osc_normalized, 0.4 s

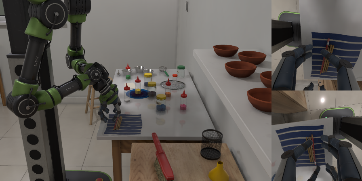R 280 -88 68, 0 0 -100, -100 -1 0, 22, tips 0 -20 145, 12 19 146, -12 19 146. L 264 50 50, 1 0 -100, 100 2 1, 21, tips 0 20 145, 12 -18 146, -12 -19 146. Base. Camera 507 -1347 728, -7 93 -37, 100 7 -1

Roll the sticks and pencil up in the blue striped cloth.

[-0.056, 0.080, -0.083, -0.004, -0.004, 0.003, 0.64, 0.000, 0.000, 0.000, 0.000, 0.000, 0.000, 0.000, 0.000, 0.000, 0.000, 0.000, 0.000, 0.000, 0.000, 0.000, 0.65, 0.000, 0.000, 0.000, 0.000, 0.000, 0.000, 0.000, 0.000, 0.000, 0.000, 0.000, 0.000]
